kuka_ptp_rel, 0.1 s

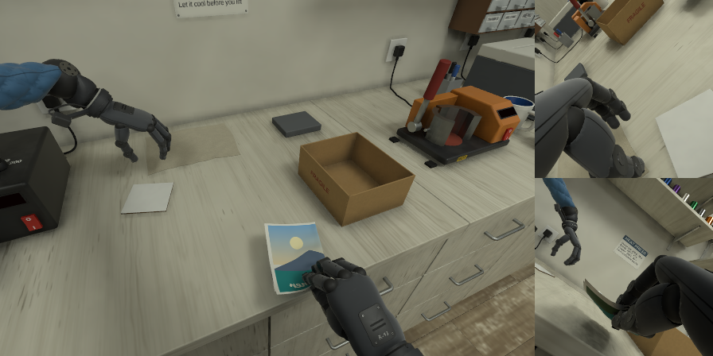R joints 9 21 -46 132 -4 -26 19, 400 52 53, 56 59 -58, 40 42 81, 0, tips 17 40 125, 24 53 126, 6 51 125, -13 48 121. L joints -61 113 53 64 143 -61 -76, 561 509 76, 6 -1 -100, -59 81 -4, 50, tips 17 -14 123, 27 -80 125, 6 -80 125, -16 -80 121. Torso joints 303. Camera 156 34 456, 72 29 -63, 37 -93 0

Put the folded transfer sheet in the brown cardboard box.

R: PTP_REL {A1 6.05, A2 -0.72, A3 0.50, A4 0.79, A5 4.89, A6 -7.55, A7 0.30}
R: GRIP(0.2)
L: PTP_REL {A1 -0.07, A2 0.01, A3 0.01, A4 -0.03, A5 0.04, A6 0.01, A7 -0.05}
L: GRIP(49.9)
